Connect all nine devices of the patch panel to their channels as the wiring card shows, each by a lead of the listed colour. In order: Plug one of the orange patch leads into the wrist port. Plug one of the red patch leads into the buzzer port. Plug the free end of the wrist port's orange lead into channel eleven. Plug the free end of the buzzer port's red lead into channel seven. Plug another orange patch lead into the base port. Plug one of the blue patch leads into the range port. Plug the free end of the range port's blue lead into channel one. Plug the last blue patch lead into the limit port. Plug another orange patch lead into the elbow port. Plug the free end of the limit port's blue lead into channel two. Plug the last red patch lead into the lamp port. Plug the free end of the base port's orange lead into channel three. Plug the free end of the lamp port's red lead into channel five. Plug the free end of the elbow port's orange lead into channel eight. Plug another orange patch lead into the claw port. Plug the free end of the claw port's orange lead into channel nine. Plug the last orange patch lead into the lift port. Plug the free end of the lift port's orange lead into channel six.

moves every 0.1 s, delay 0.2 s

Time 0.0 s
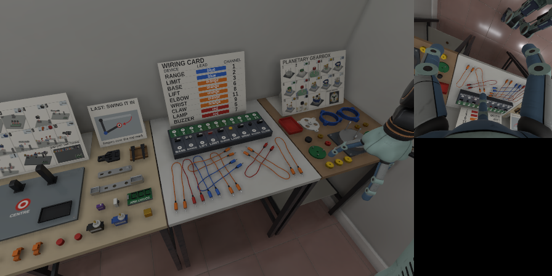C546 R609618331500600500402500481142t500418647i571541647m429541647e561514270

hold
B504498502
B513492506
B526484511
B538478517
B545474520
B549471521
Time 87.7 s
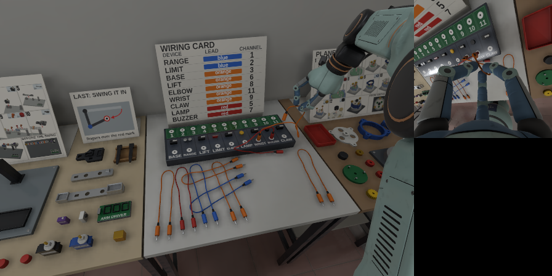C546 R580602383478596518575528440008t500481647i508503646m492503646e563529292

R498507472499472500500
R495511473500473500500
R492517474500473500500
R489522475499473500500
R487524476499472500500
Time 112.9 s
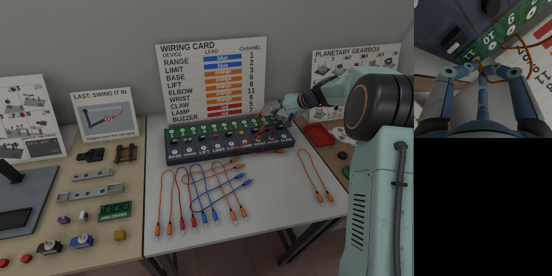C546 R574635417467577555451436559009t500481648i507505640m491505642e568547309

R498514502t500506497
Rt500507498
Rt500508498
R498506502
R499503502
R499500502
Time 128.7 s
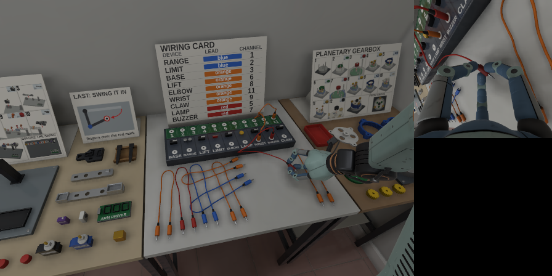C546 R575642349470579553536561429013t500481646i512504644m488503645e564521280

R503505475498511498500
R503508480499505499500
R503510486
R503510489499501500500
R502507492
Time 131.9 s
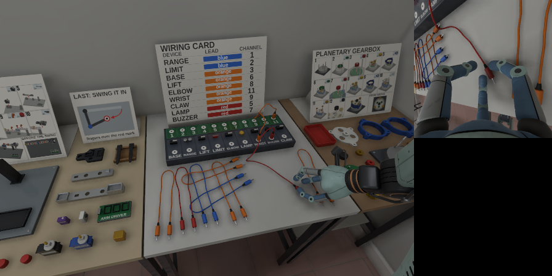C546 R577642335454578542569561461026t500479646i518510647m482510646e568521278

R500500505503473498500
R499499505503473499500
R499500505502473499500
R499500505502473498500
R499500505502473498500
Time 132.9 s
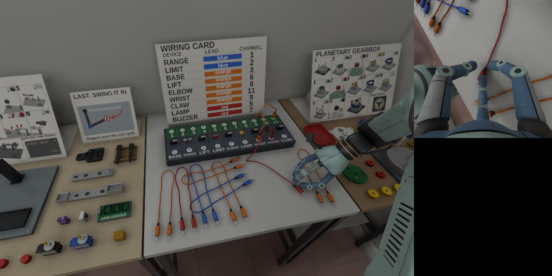C546 R576642339440579488567558546026t500479646i518510647m482510646e574533294

R498500505497473498500
R497500506496473498500
R497500505496473498500
R497500505494473497500
R497500505493474497500
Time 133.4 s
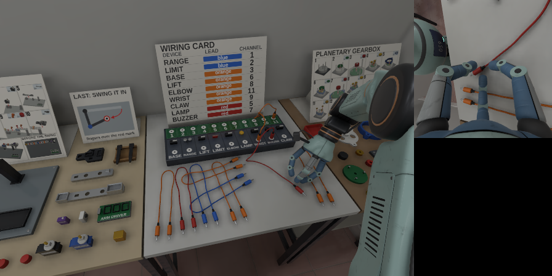C546 R575642341457580458538558572026t500479646i518510647m482510646e571541303

R497501505492475497500
R497501504491474496500
R497501505489475496500
R497500505488476495500
R497501504489480495500
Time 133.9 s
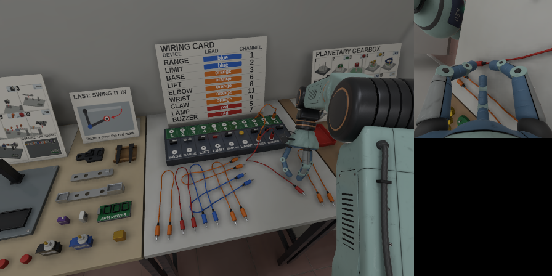C546 R575642343490574433503568574026t500479646i518510647m482510646e563551312

R497501503491484496500
R499501501495490498500
hold
hold
hold
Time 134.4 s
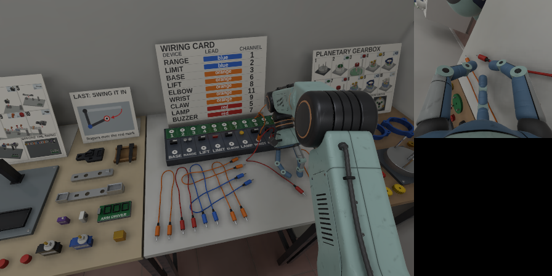C546 R575642345519561423486580559026t500479646i518510647m482510646e555559318

hold
R499502491498490499500t500502500i497498499m502499500
R499504483497480499500t500506498i491495496m508496497
R499504480497476499500t500502499i496498498m503499499
R500505481497478498500t500507497i491495496m508495496
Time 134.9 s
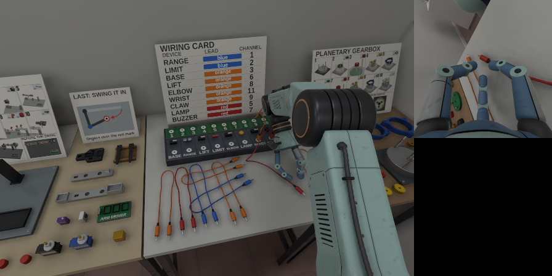C546 R574643342528559424480581555024t500480646i517510646m483510646e553558317

R501508486498486499500t500498501i504502502m497502502
R502510492
R502510497t500496502m495503503
R501507499
R500504500
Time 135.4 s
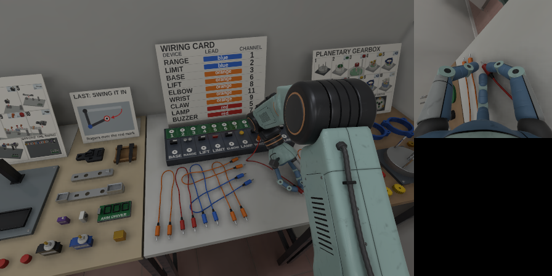C546 R576646335547556432468583545019t500482646i515508646m485509646e546551314

R500504499i501502501
R500503499500500500500i502504501m498504501
Ri502505502
Ri502506502m498506501
Ri503507503m498507502
Ri490497499m510498500
Ri484493491m517493491
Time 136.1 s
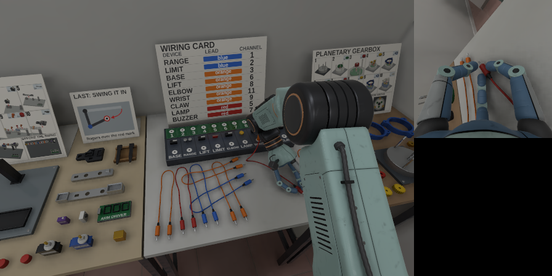C546 R575648335547556432468583546019t500481646i515506645m484506645e546552314

hold
Ri487497492m512498492
Ri488501495m511501495
Rm511502496
hold
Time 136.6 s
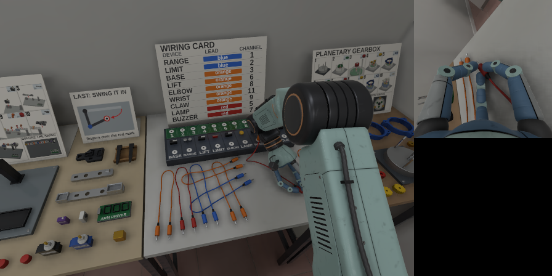C546 R576648335547556432468583546012t500481646i511501643m488502643e546553314

hold
hold
hold
R500494501
R499487502502500502500
R496479506505501505500
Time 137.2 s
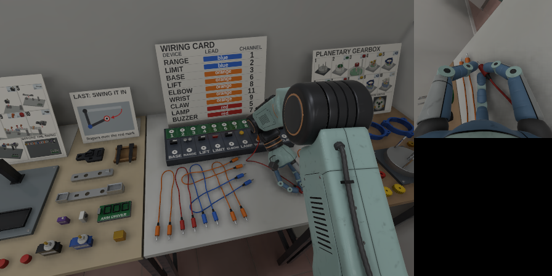C546 R576648335547556432468583546013t500481646i511503644m488503644e546553314

R493474511509501509500
R490472518513501513500
R486471523516501517500
R484472525518500518500
R484475526519499519500
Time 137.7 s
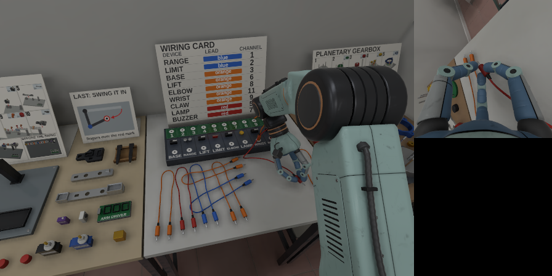C546 R572637340538570440458571557013t500481646i511503644m488504644e548542307

R483476528519498519500
R481478530519497518500
R480481532519497518500
R479483533519496518500
R478486536520496518500
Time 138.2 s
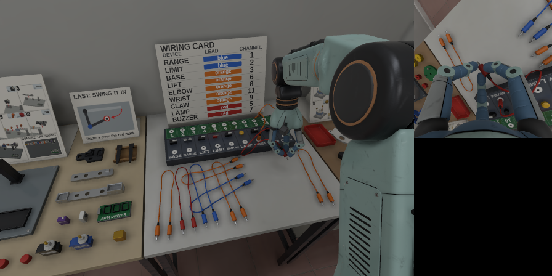C546 R562624357510595470439529573013t500481646i511503644m488504644e550530295

R477490537520496517500
R476494539520496516500
R475499540519496515500
R474504541519497515500
R475509540517498513500
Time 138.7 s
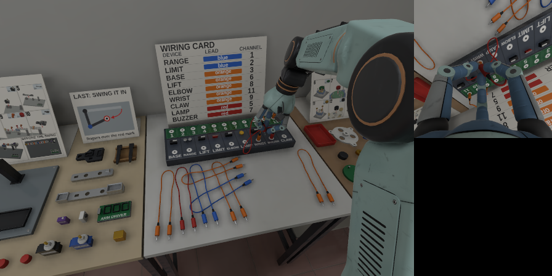C546 R549617378480598506431482570013t500481646i511503644m488504644e552528291

R476513539516499511500
R477518537514499509500
R481523529511500507500
R486525520508501505500
R492523511505501503500
